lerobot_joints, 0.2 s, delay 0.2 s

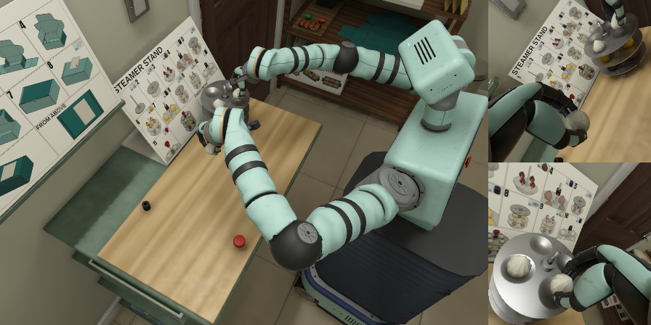R joints 112 8 -56 53 93 -132 145, 618 91 1027, 8 11 -99, 80 -60 0, 27, tips 12 20 104, 20 59 105, 5 60 105. L joints 123 99 -95 109 117 -69 42, 535 329 1052, 0 0 -100, -97 25 0, 27, tips 13 -20 104, 20 -59 105, 5 -59 105. Torso joints 167. Base. Camera 126 767 1795, 33 -49 -81, -81 -58 1
{"right_j1.pos": 111.5, "right_j2.pos": 7.9, "right_j3.pos": -55.9, "right_j4.pos": 52.7, "right_j5.pos": 93.3, "right_j6.pos": -132.3, "right_j7.pos": 145.2, "right_grip.pos": 33, "right_thumb_x.pos": 12.3, "right_thumb_y.pos": 20.1, "right_thumb_z.pos": 104.2, "right_index_x.pos": 20.1, "right_index_y.pos": 58.9, "right_index_z.pos": 105.1, "right_middle_x.pos": 5.3, "right_middle_y.pos": 59.8, "right_middle_z.pos": 105.3, "left_j1.pos": 122.5, "left_j2.pos": 98.7, "left_j3.pos": -95.3, "left_j4.pos": 109.0, "left_j5.pos": 117.1, "left_j6.pos": -69.0, "left_j7.pos": 41.7, "left_grip.pos": 33, "left_thumb_x.pos": 12.6, "left_thumb_y.pos": -19.5, "left_thumb_z.pos": 104.2, "left_index_x.pos": 19.9, "left_index_y.pos": -59.2, "left_index_z.pos": 105.2, "left_middle_x.pos": 4.8, "left_middle_y.pos": -58.9, "left_middle_z.pos": 105.1, "t1.pos": 166.8, "forward.pos": 0.0, "left.pos": 0.0, "turn_left.pos": 0.0}

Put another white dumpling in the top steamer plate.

{"right_j1.pos": 109.6, "right_j2.pos": 7.8, "right_j3.pos": -56.8, "right_j4.pos": 54.1, "right_j5.pos": 91.9, "right_j6.pos": -131.2, "right_j7.pos": 145.9, "right_grip.pos": 15, "right_thumb_x.pos": 12.8, "right_thumb_y.pos": 29.1, "right_thumb_z.pos": 102.1, "right_index_x.pos": 19.8, "right_index_y.pos": 54.0, "right_index_z.pos": 104.2, "right_middle_x.pos": 5.2, "right_middle_y.pos": 54.7, "right_middle_z.pos": 104.0, "left_j1.pos": 122.6, "left_j2.pos": 98.7, "left_j3.pos": -95.3, "left_j4.pos": 109.0, "left_j5.pos": 117.1, "left_j6.pos": -69.0, "left_j7.pos": 41.7, "left_grip.pos": 15, "left_thumb_x.pos": 13.6, "left_thumb_y.pos": -29.2, "left_thumb_z.pos": 102.1, "left_index_x.pos": 19.0, "left_index_y.pos": -53.5, "left_index_z.pos": 104.1, "left_middle_x.pos": 4.9, "left_middle_y.pos": -54.3, "left_middle_z.pos": 103.9, "t1.pos": 166.8, "forward.pos": 0.2, "left.pos": 0.0, "turn_left.pos": 0.0}
